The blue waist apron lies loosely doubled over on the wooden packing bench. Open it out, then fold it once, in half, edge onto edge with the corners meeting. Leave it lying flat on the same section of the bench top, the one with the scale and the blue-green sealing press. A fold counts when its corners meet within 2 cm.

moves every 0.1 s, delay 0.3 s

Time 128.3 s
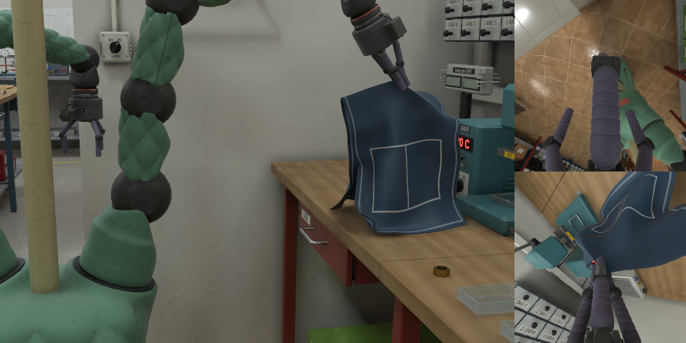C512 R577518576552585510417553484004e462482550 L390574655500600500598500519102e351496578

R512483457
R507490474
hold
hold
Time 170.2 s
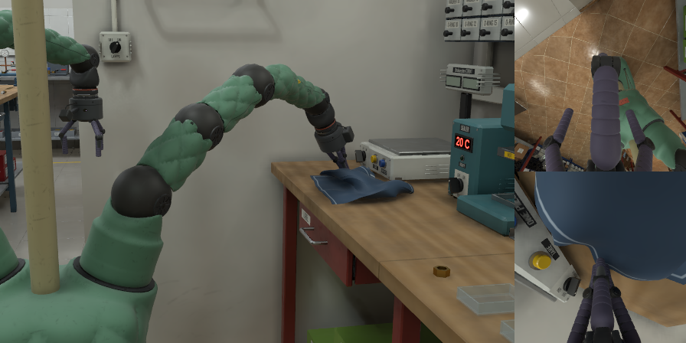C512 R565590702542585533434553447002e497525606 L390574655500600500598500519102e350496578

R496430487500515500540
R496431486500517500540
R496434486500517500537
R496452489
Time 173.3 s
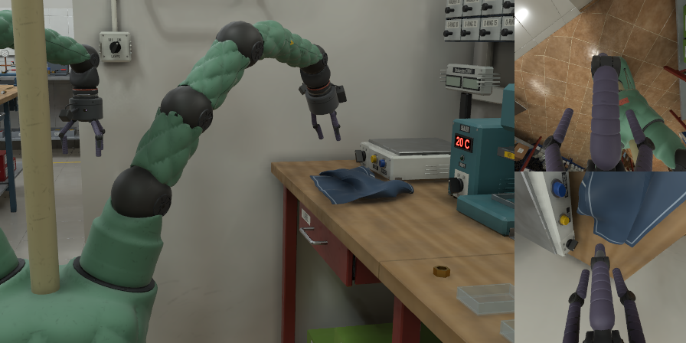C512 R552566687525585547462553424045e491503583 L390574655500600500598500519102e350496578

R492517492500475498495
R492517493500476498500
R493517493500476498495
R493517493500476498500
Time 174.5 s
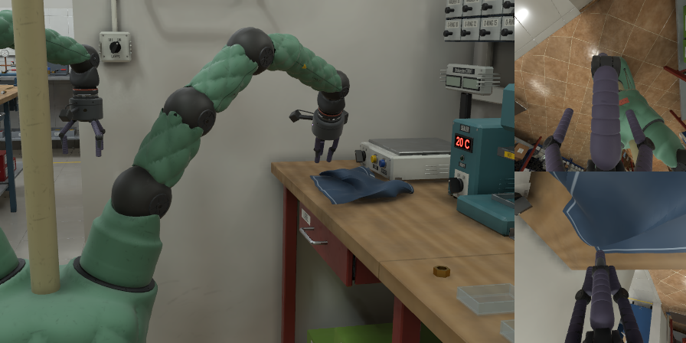C512 R546580682495584553519553417026e496506583 L390574655500600500598500519102e350496578

hold
R500498499
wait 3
R503515507500500502500
R507532513
R507541513500500501500
R504536509500500498514
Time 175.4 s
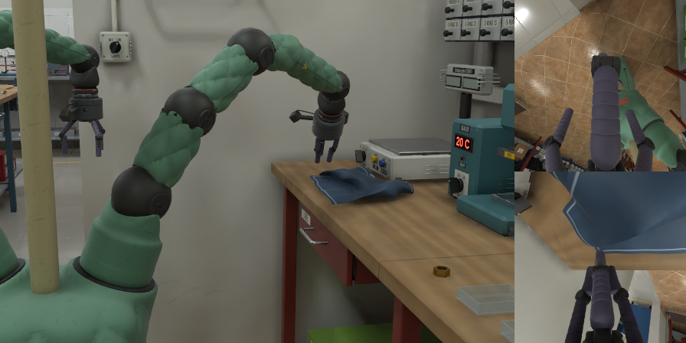C512 R547580682495584553519553417026e497507583 L390574655500600500598500519102e350496578

R500520503
R497507502500500499528
R497501503
R497501504500500502536
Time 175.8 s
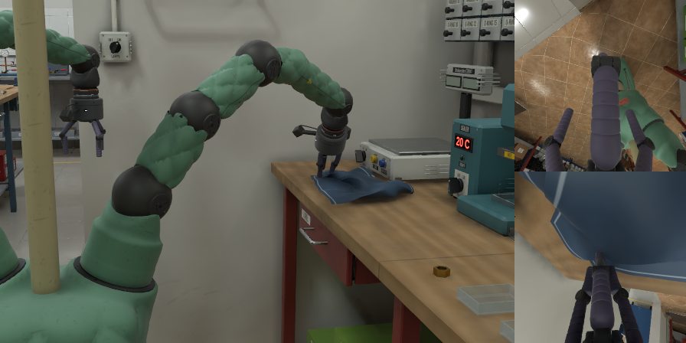C512 R548593686495585553519553417025e500513588 L390574655500600500598500519102e350496578

R496502504
R496501504499500502516
R496500505499500502500
R496500506499500502518
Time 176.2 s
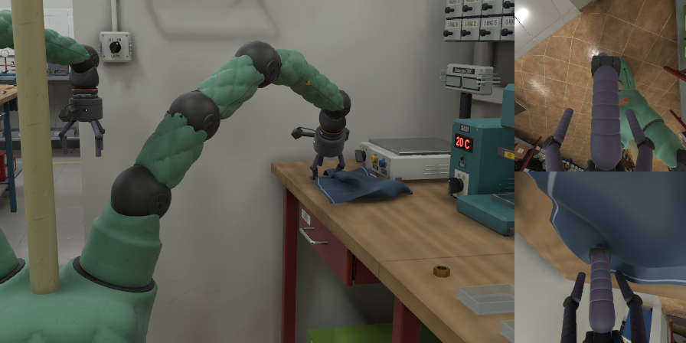C512 R548593687494585553519553417066e500513589 L390574655500600500598500519102e350496578

R496500506
R496501506500500501512
R496500505
R496501504
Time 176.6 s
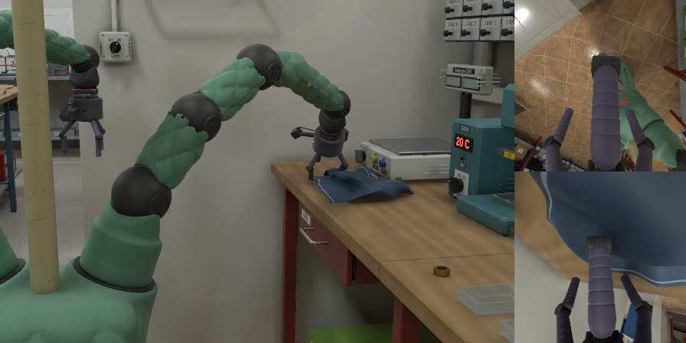C512 R547593689493585552518553417092e501515591 L390574655500600500598500519102e350496578

hold
hold
hold
hold
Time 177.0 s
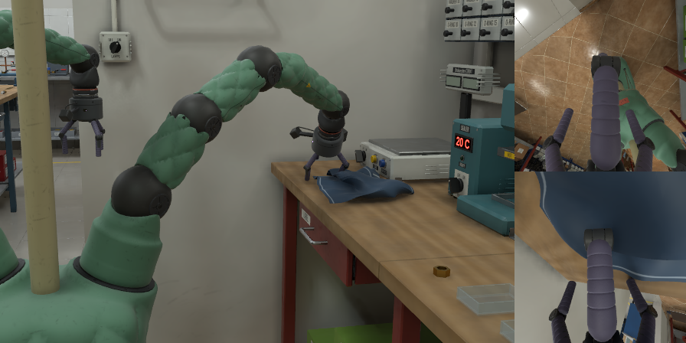C512 R546593691492585552518552417101e501516592 L390574654500600500598500519102e350496578

R500483500501500501497
R501466498501500500460
R500455487501500498460
R498456476501500496460
R496471476501500497460
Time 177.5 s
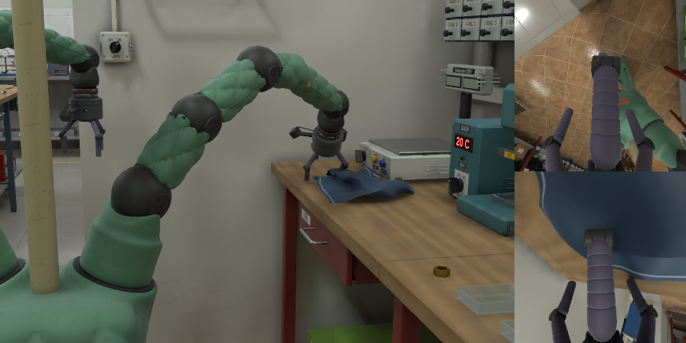C512 R546592691492585552517552417101e500515592 L390574655500600500598500519102e350496578

R497485484501500498460
R499494494500500500475
R500497498
hold
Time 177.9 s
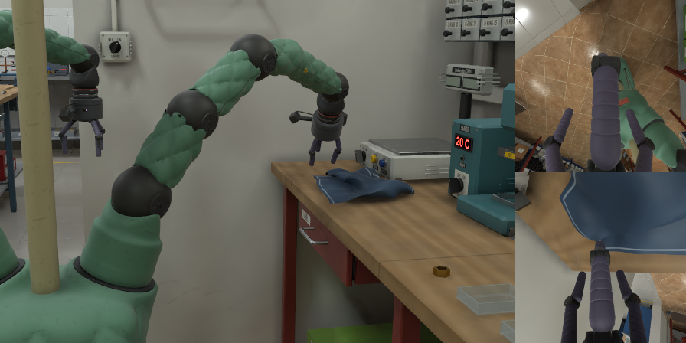C512 R546580685495585553519553417043e497508585 L390574654500600500598500519102e350496578

hold
hold
hold
hold
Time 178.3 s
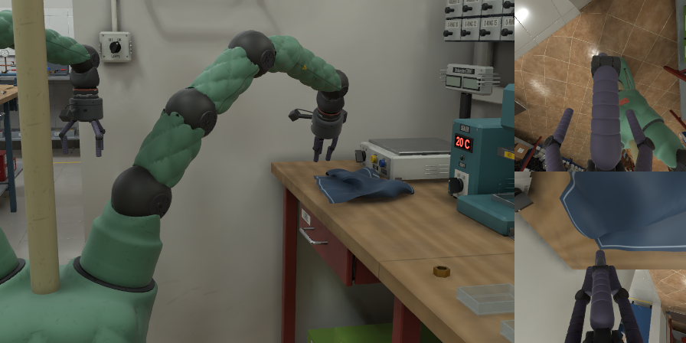C512 R546580685495585553519553417026e497508585 L390574655500600500598500519102e350496578

R494515497500500499491
R490531494
R491537494500500500500
R498530496500500502500
R509517500500500500500
R516509502501500498500
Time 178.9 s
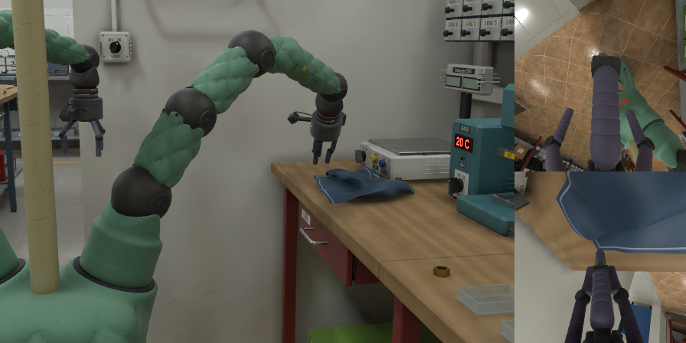C512 R544585684495585553519553417026e497508585 L390574655500600500598500519102e350496578

R517505502502500491500
R513503501503500486500
R506504500503500482500
R502503499503500483515
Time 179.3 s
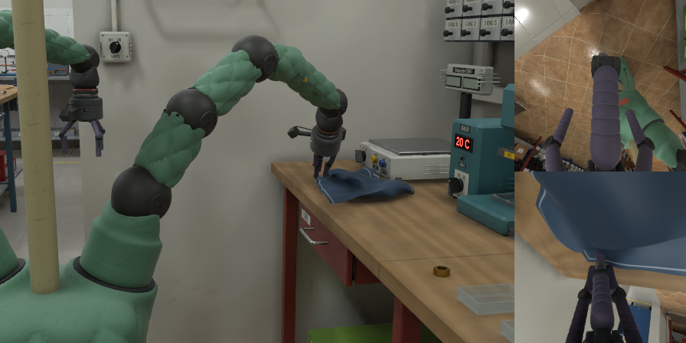C512 R547592684495585553520553417017e499511586 L390574655500600500598500519102e350496578

R499503500502500491500
R497502502500500502529
R497501503498500508500
R497500504498500510540
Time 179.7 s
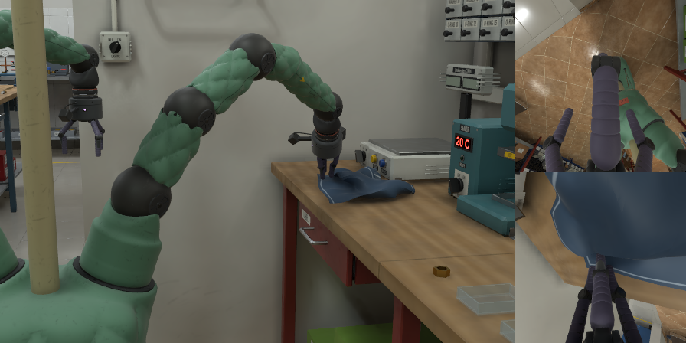C512 R549592685510582556529552419017e496508584 L390574654500600500598500519102e350496578

R495501504498500508531
R496500504499500507527
R495499505499500506500
R495498505499500505519
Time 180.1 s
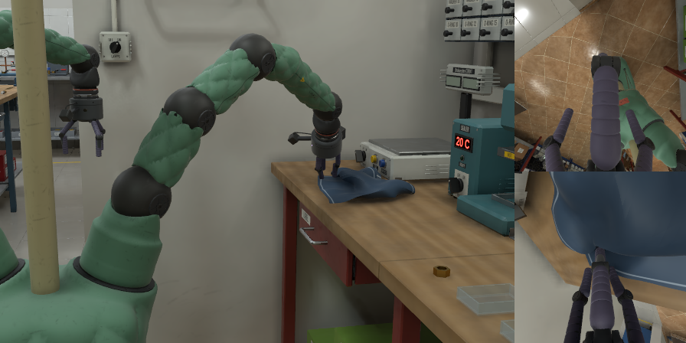C512 R549593686505583555525553419054e498510586 L390574655500600500598500519102e351496578

R496499506499500504500
R496500506499500503521
R497500506
R497500506500500502500
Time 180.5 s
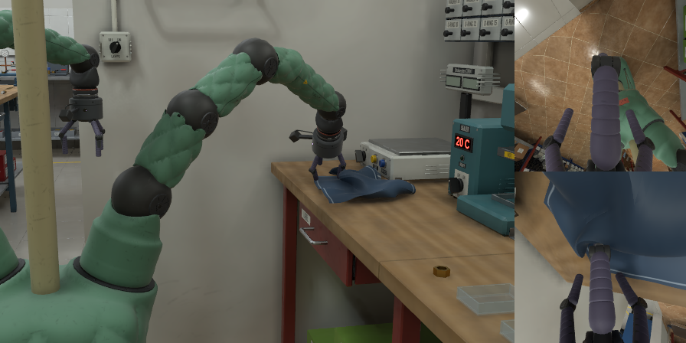C512 R548593688499584554522553418085e499512588 L390574655500600500598500519102e350496578

R497500505
hold
hold
R499499500
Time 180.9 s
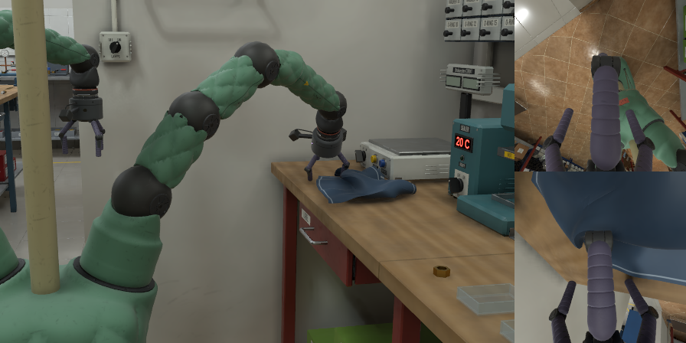C512 R547593690497585553521553417101e500514590 L390574654500600500598500519102e350496578

hold
hold
R499498499500500505500
R499497499498500510500
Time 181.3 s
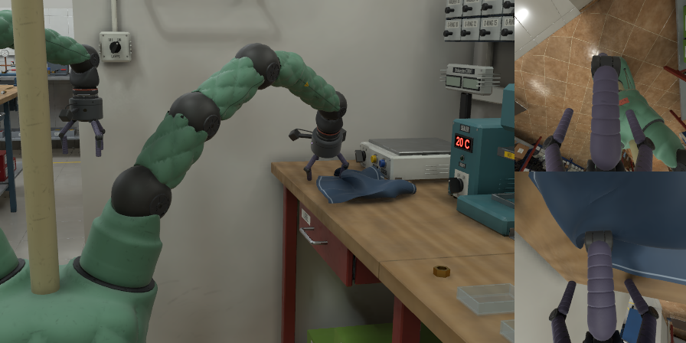C512 R547594690496585553520553417101e500514591 L390574655500600500598500519102e350496578

R498498499498501514500
R496499499498500514500
R489501497498500510500
R481502496
R474503494
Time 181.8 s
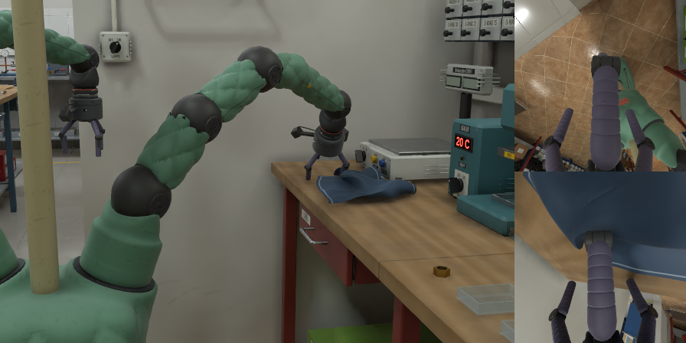C512 R547593690489585552515553417102e502517592 L390574655500600500598500519102e350496578

R471502493500500502500
R471501493
R472501494
R473501494
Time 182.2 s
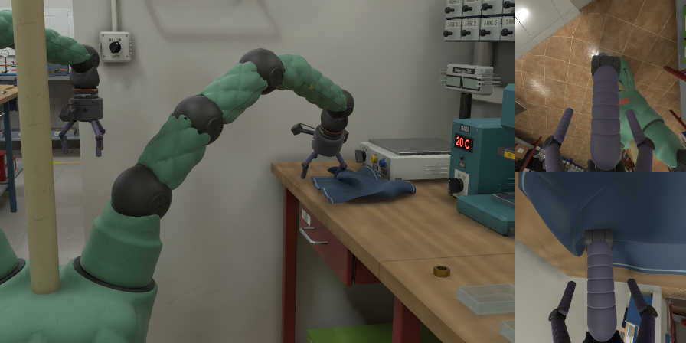C512 R542593689484585551512553416101e500515591 L390574655500600500598500519102e350496578

R476501495
R482500496
R489500497
hold
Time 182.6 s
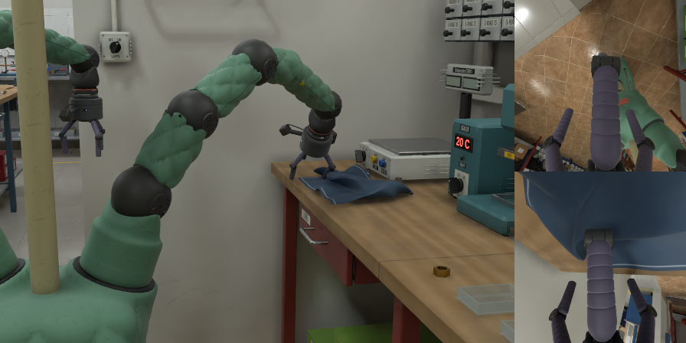C512 R534593688484584551512553416101e497511588 L390574655500600500598500519102e350496578

hold
hold
R499481499500501500500
R501462499500502498488
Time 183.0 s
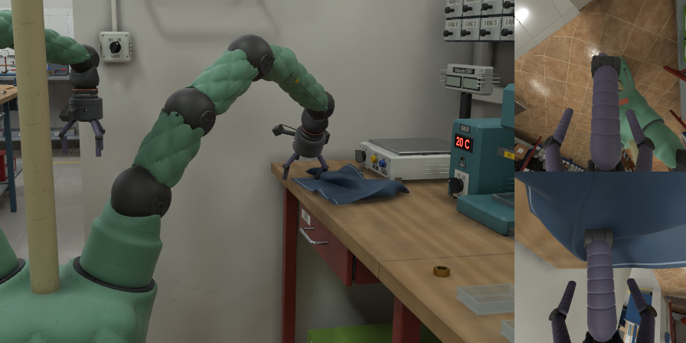C512 R531593687484584551512553416101e496510588 L390574655500600500598500519102e350496578

R509445500501507496500
R518440501501512495474
R527446502501516496500
R533452504500519497468
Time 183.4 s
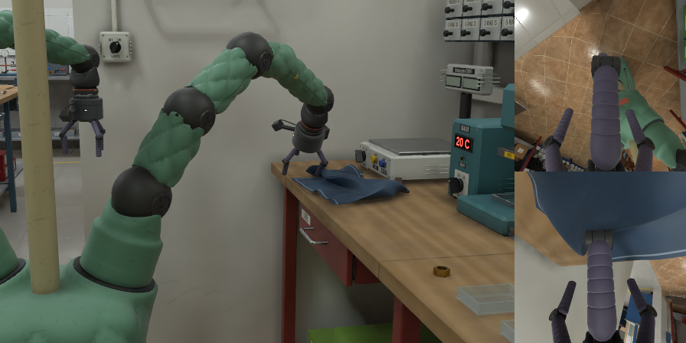C512 R531585688486585551511553416101e494507586 L390574655500600500598500519102e350496578

R535456504500521497500
R534459504500521497500
R524470502500515497500
hold
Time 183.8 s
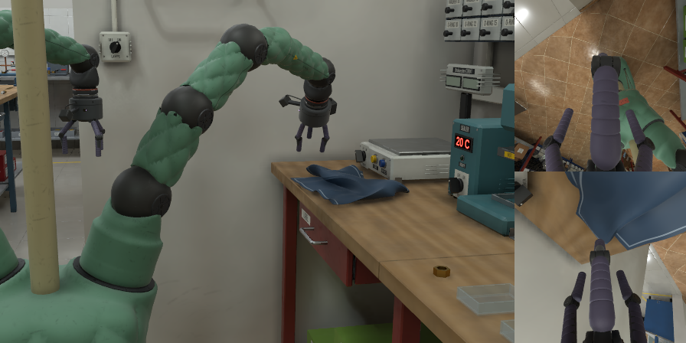C512 R541569689499585553497553415062e493504584 L390574655500600500598500519102e350496578

hold
hold
hold
hold
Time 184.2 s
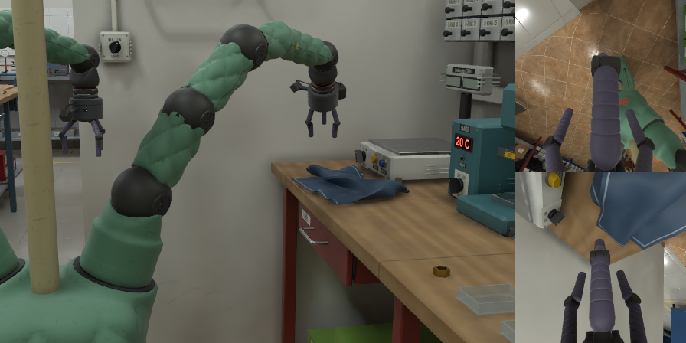C512 R547562690508585552487553416062e493505585 L390574655500600500598500519102e350496578

R500505504501493500500
R500513510500486500497
R501520514500480500500
R501522517500478500500
R500523516501477500496
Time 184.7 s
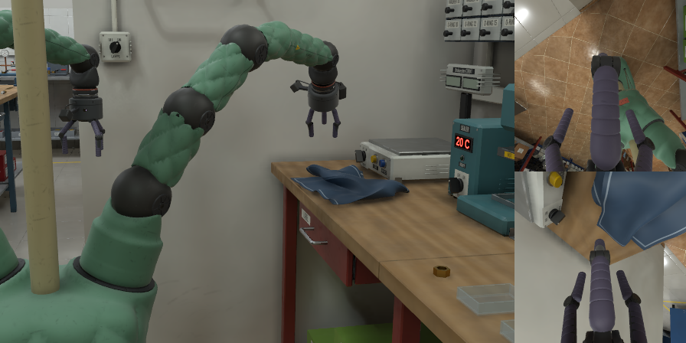C512 R547564691505585553492553416062e494506587 L390574654500600500598500519102e350496578

R500523516501477500496
R500525516501477500500
R500528516500478500500
R500538513500481500500
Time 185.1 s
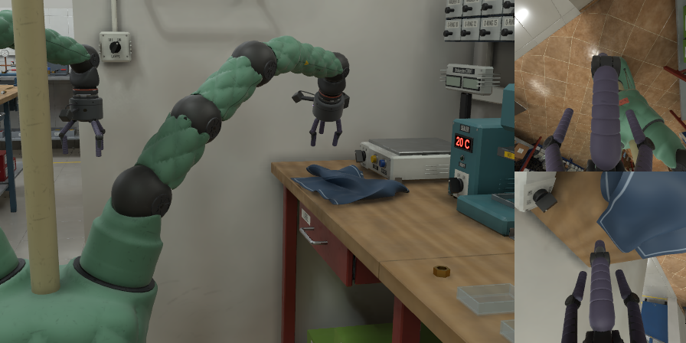C512 R548572696492585552513553416056e499516595 L390574655500600500598500519102e350496578

R500546509500485500500
R500546505501491500500
R499539502501495500489
R499524499
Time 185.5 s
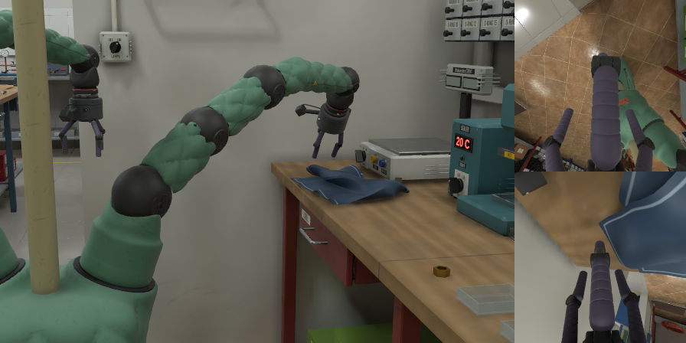C512 R548583701481585549531553421056e504529603 L390574655500600500598500519102e350496578

R500512496500500500478
R500506495500500500500
R501506496500500500474
R501506496
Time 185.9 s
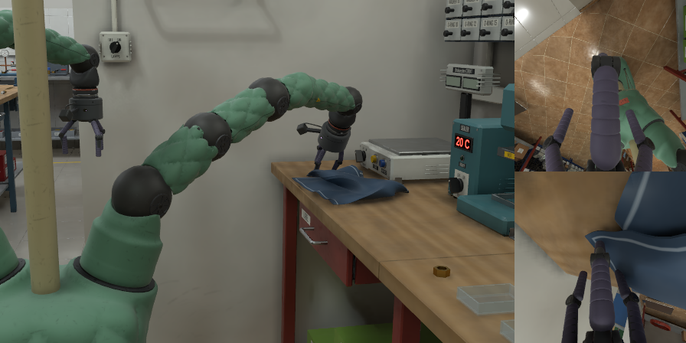C512 R548592702478585549534553423049e506533604 L390574654500600500598500519102e350496578

R501506496500500499488
R501506495
R500507495499500500479
R500508495
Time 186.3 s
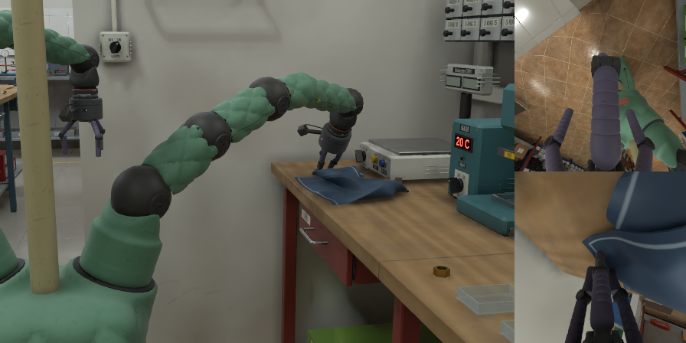C512 R549593701478584549534554423021e506533604 L390574655500600500598500519102e350496578

R500509495
hold
R500506496
R501491496
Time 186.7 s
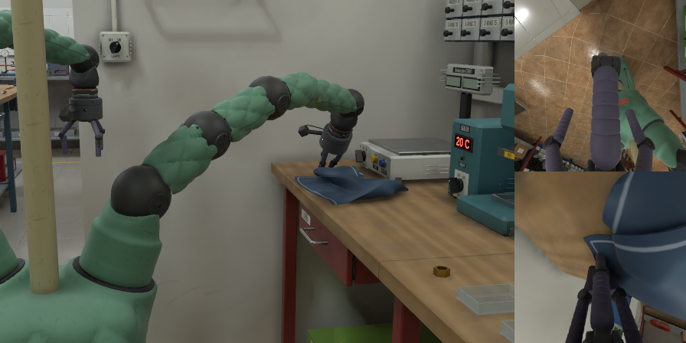C512 R549593700478584550534554423018e506532603 L390574655500600500598500519102e350496578

R504473495499502500500
R508455493499505500500
R511442489500509499500
R515442485500514499500
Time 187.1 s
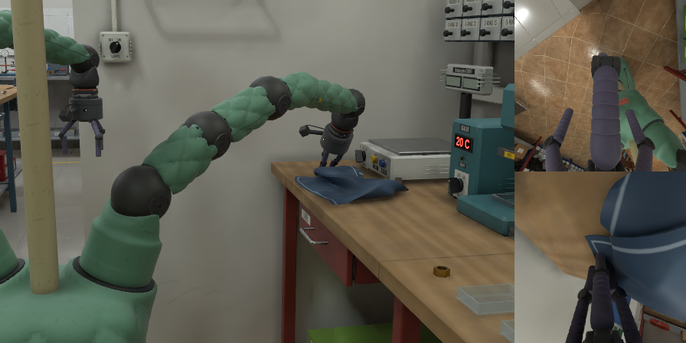C512 R550592699478585549534553423004e507532603 L390575655500600500598500519102e351496578

R517449483500516500500
R513464486500513500500
hold
hold
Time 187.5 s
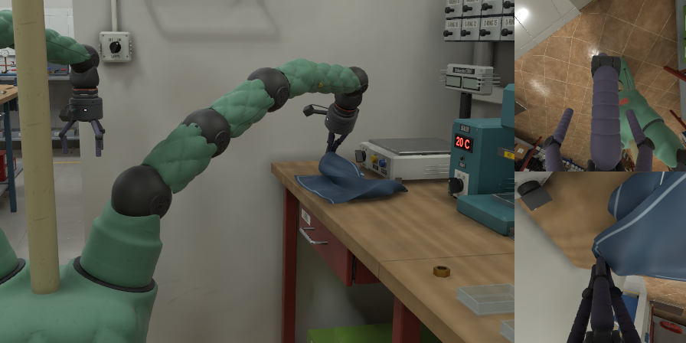C512 R555575696485585551524553419004e505525599 L390574655500600500598500519102e350496578

R500496498500501500500
hold
hold
R515508503504502501500
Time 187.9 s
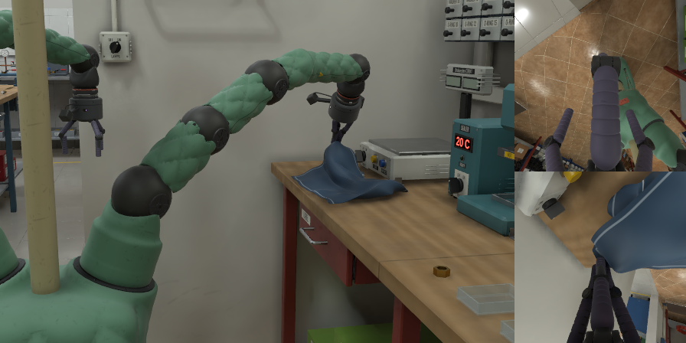C512 R557570694488585552519553417004e505523598 L390574655500600500598500519102e350496578

R529520508508503502500
R539534511512503503500
R539542511514503503500
R532547509513502502500
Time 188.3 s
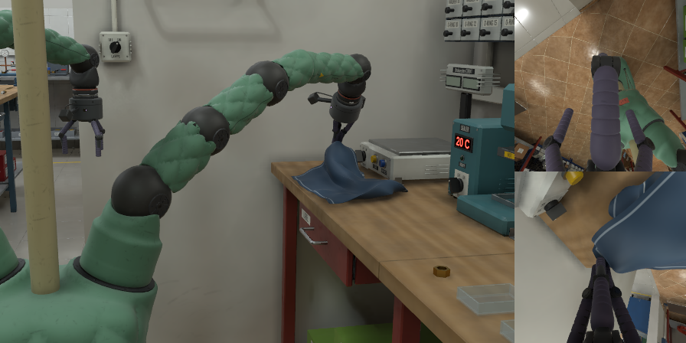C512 R560572695488583554517555419004e507527599 L390574655500600500598500519102e350496578

R524547506510501501500
R514536503506501500500
hold
hold
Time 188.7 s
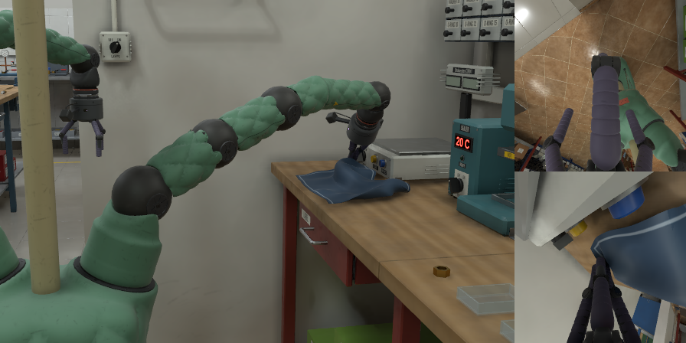C512 R571587699487575565514566426004e514540600 L390574655500600500598500519102e350496578

R500502498
R499502498500500500500
hold
hold
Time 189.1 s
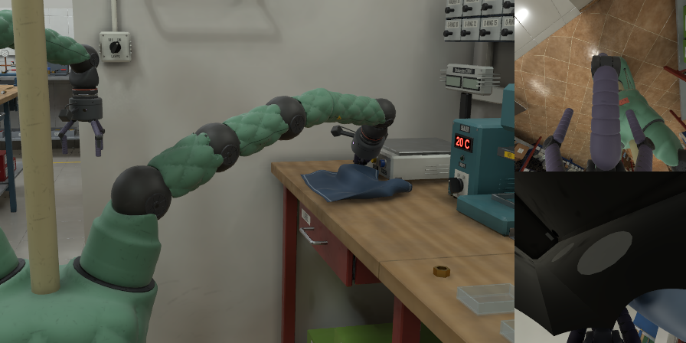C512 R573591699487573567514569428004e515543600 L390574654500600500598500519102e350496578

R499501498
R498501498499500500514
R495500497
R491498497499500500530
R489495496
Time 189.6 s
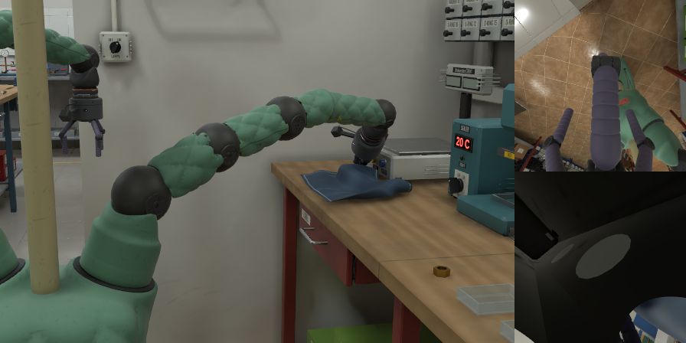C512 R574592699487572568514569429004e515543600 L390574655500600500598500519102e350496578

R487481496499501500529
R488459496499503499500
R487446495498508499507
R487444495497515499500
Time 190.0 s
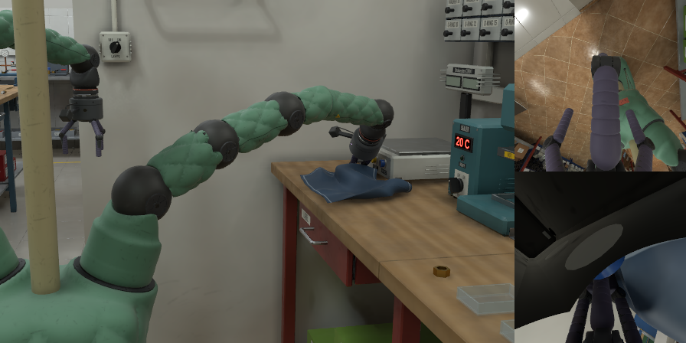C512 R571591699487573567514568428034e514539599 L390574655500600500598500519102e350496578

R486453493496520500506
R487463493495524500500
R488468493495525500506
R488472493495525501500
